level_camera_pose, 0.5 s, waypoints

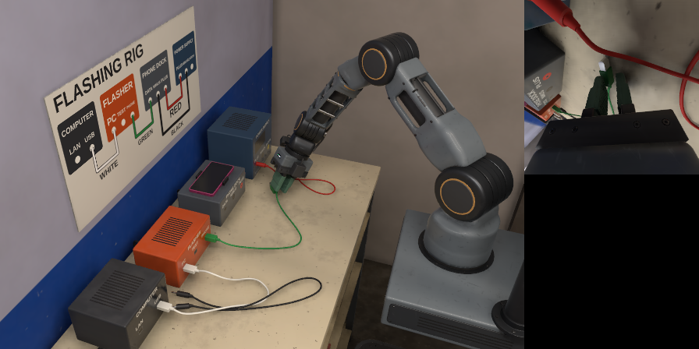R 52 848 1176, -42 89 -17, 82 45 35, 16. Base. Camera 871, 0 57 82, 100 0 0
R513712544458589483582545535016 B500500500

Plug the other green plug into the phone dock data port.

R513713544
